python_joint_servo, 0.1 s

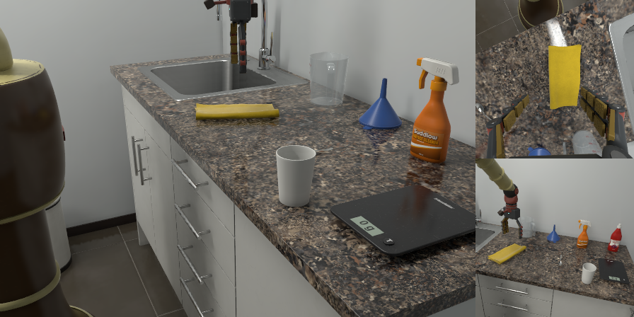R joints 9 29 24 77 0 49 11, 686 -104 155, 1 0 -100, 34 94 0, 111. Torso joints 355. Camera 128 -1303 448, 38 83 -40, 91 -42 -1
arm.servo_j([0.161, 0.507, 0.422, 1.346, 0.003, 0.850, 0.186])
arm.gripper.move(0.111)
torso.move(0.355)

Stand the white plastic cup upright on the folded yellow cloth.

arm.servo_j([0.239, 0.504, 0.426, 1.351, 0.003, 0.845, 0.107])
arm.gripper.move(0.115)
